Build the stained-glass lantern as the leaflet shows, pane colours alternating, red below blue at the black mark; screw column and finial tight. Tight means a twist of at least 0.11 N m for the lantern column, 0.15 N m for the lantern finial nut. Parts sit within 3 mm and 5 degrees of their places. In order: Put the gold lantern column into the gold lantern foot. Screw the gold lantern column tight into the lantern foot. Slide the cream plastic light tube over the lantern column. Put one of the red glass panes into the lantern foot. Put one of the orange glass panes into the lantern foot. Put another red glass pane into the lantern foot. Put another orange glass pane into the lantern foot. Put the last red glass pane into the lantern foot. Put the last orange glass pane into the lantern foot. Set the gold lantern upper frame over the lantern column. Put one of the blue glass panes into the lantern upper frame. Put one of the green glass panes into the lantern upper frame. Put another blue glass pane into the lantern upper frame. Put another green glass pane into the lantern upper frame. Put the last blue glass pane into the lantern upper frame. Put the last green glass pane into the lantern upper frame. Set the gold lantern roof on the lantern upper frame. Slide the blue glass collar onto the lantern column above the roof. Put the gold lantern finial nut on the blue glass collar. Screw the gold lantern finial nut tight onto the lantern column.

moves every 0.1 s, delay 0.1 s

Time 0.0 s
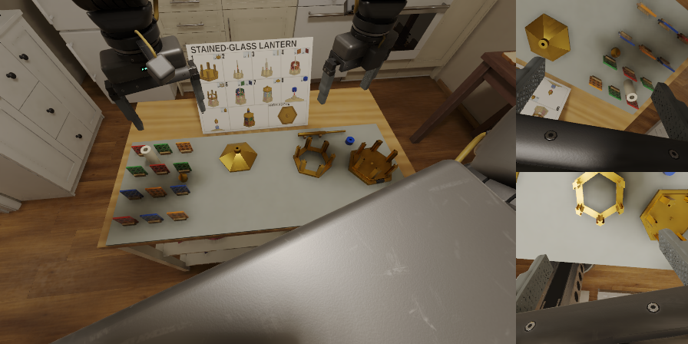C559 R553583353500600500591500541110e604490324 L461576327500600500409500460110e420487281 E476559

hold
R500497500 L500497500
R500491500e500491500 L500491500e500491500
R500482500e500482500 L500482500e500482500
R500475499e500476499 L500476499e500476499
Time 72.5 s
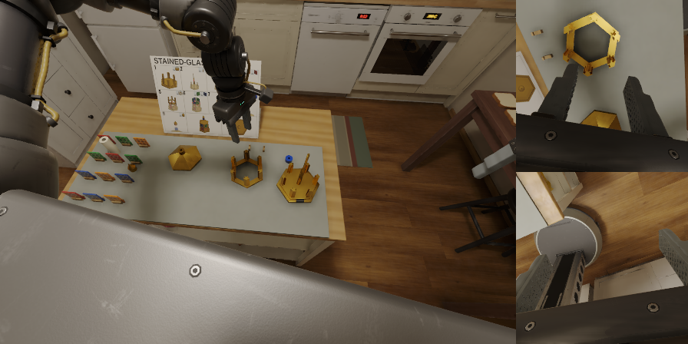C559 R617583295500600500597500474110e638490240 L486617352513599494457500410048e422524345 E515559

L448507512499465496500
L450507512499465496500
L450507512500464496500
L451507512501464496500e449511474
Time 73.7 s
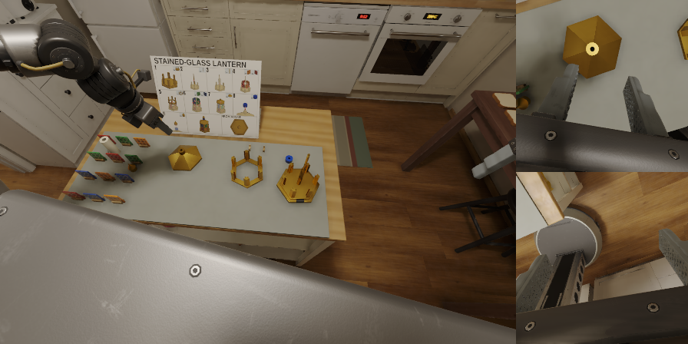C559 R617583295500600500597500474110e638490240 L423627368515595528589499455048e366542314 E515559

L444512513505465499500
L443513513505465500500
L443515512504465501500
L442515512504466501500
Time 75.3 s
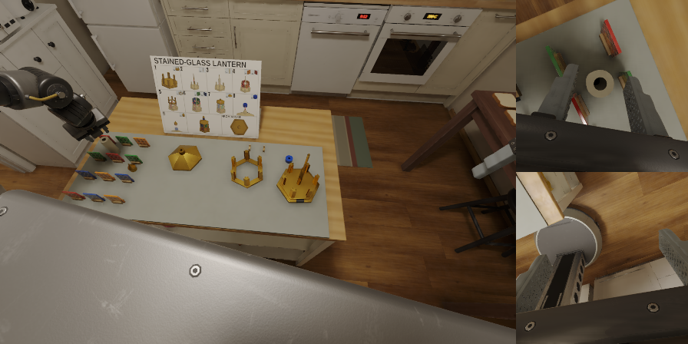C559 R617583295500600500597500474110e638490240 L355651381465588532567500574048e364553311 E515559

hold
hold
L501509500
L502517500
L502521500
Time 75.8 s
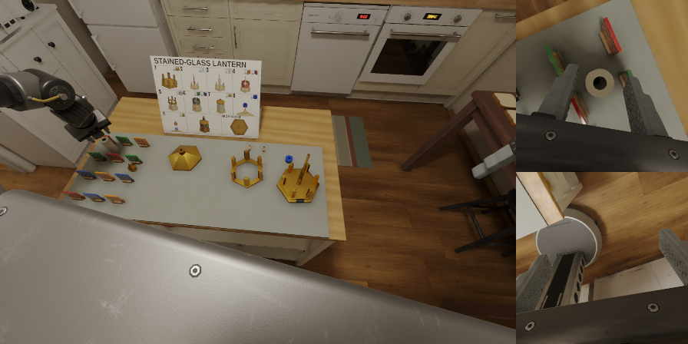C559 R617583295500600500597500474110e638490241 L356654381465588532567500574048e365555313 E515559

L501520500
L500515500
L500509499
L500503499
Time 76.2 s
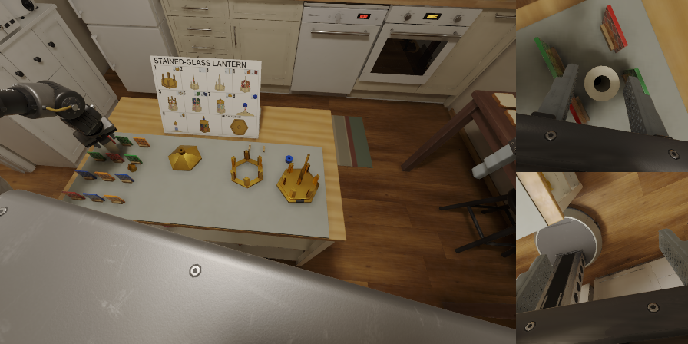C559 R617583295500600500597500474110e638490240 L356661381465588532567500574048e367558314 E515559

hold
hold
L500500500500499500460
L500500500500499500460
L500500500500500500460
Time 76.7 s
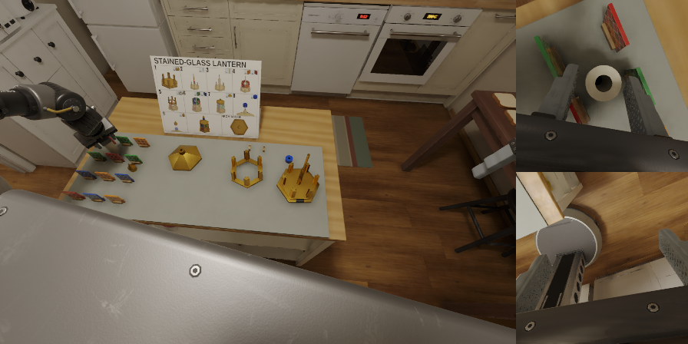C559 R617583295500600500597500474110e638490240 L356661381465588532567500574048e367558315 E515559

L500500500500501500460
L500500500500500500469
hold
hold
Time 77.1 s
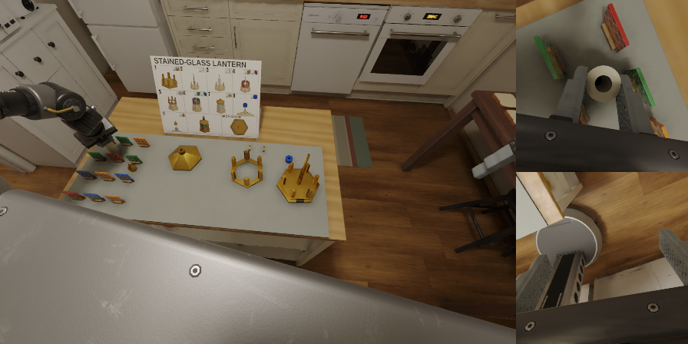C559 R617583295500600500597500474110e638490240 L356661381465588532567500574030e367558315 E515559

hold
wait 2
L500490500
L502481500
L509478498500502500500
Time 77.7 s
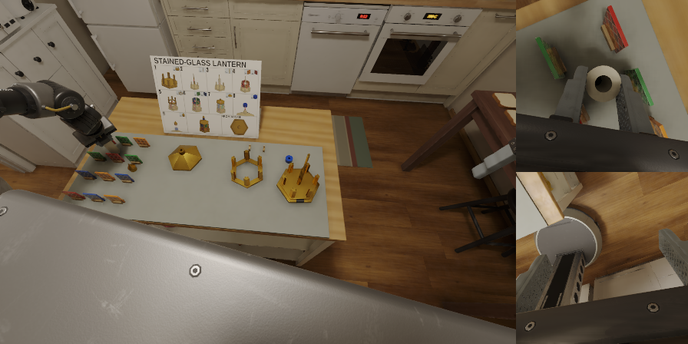C559 R617583295500600500597500474110e638490240 L356657381465588532567500574030e366556313 E515559

L519480495499504500500
L533480494500506500500
L544480492500508500500
L551480490500510500500e501490502
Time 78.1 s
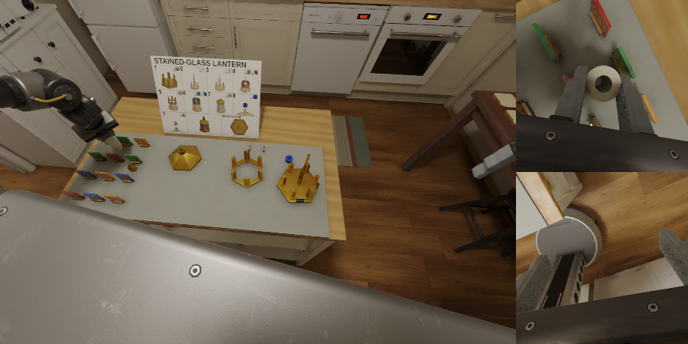C559 R617583295500600500597500474110e638490241 L368649379468588535573500568030e364553311 E515559

L555480490499511500500
L555481490499512500500
L555483489500513500500
L555483489500514500500
